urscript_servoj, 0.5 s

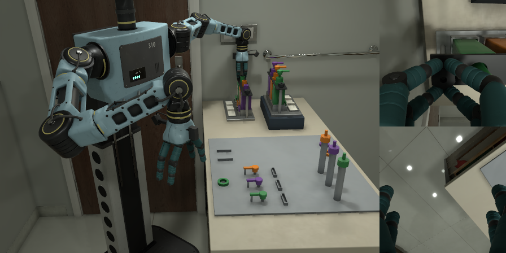R joints 56 45 -44 104 70 -114 -44, 470 -231 247, 0 0 -100, 0 100 0, 112, tips 19 -66 131, 19 66 131, -19 66 131, -19 -66 131. L joints 81 117 -109 50 111 -73 56, 40 777 160, 0 0 -100, 60 -80 0, 1, tips 19 9 130, 19 -8 131, -19 -7 130, -19 8 131. Torso joints 787. Base. Camera 983 -803 720, -58 69 -43, 78 63 -4
servoj([0.9697, 0.7797, -0.7708, 1.8211, 1.2237, -1.9878, -0.7734]) # right
rq_move(0) # right
set_thumb([0.019, -0.066, 0.131]) # right
set_index([0.019, 0.066, 0.131]) # right
set_middle([-0.019, 0.066, 0.131]) # right
set_ring([-0.019, -0.066, 0.131]) # right
servoj([1.4182, 2.0458, -1.8962, 0.8761, 1.9322, -1.2737, 0.9760]) # left
rq_move(253) # left
set_thumb([0.019, 0.009, 0.130]) # left
set_index([0.019, -0.008, 0.131]) # left
set_middle([-0.019, -0.007, 0.130]) # left
set_ring([-0.019, 0.008, 0.131]) # left
set_torso([0.787])
set_base([0.000, 0.000, 0.0000])

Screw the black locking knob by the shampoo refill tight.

servoj([0.9704, 0.7789, -0.7711, 1.8204, 1.2235, -1.9883, -0.7733]) # right
servoj([1.4943, 2.0522, -1.8919, 0.8720, 1.8520, -1.3053, -0.1146]) # left
rq_move(255) # left
set_thumb([0.019, 0.004, 0.128]) # left
set_index([0.019, 0.003, 0.126]) # left
set_middle([-0.019, 0.003, 0.126]) # left
set_ring([-0.019, -0.004, 0.126]) # left
set_base([0.000, 0.000, 0.0002])
